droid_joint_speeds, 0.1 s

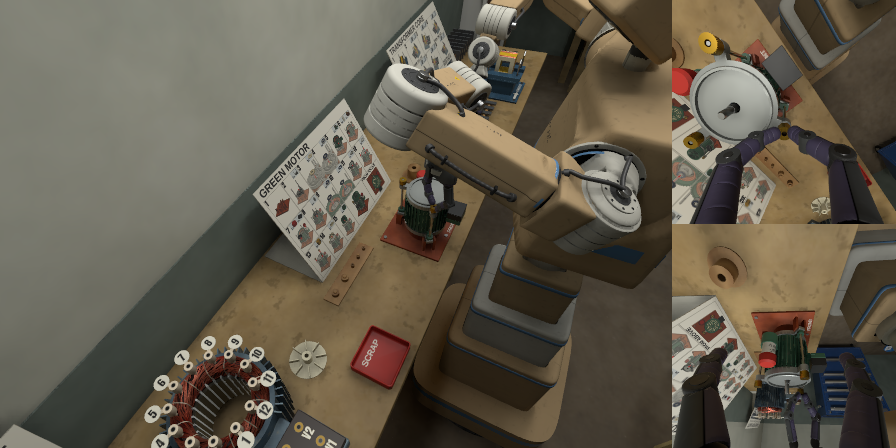R joints 107 45 -112 131 -42 2 1, 312 -117 181, 5 54 -84, -100 9 0, 126, tips 0 -75 146, 0 74 147. L joints 116 10 -105 124 -67 14 169, 278 107 181, 0 0 -100, -81 58 -1, 7, tips 0 12 145, 0 -11 145. Torso joints 543. Base. Camera 124 745 862, 38 -54 -76, -87 -48 -9

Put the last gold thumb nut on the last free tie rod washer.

[0.00, 0.00, 0.00, 0.00, 0.00, 0.00, 0.00, 0.00, 0.000, 0.000, 0.000, 0.000, 0.000, 0.000, 0.00, 0.00, 0.00, 0.00, 0.00, 0.00, 0.00, 0.89, 0.000, 0.020, 0.002, 0.000, -0.025, 0.001, 0.000, 0.000, 0.000, 0.00]
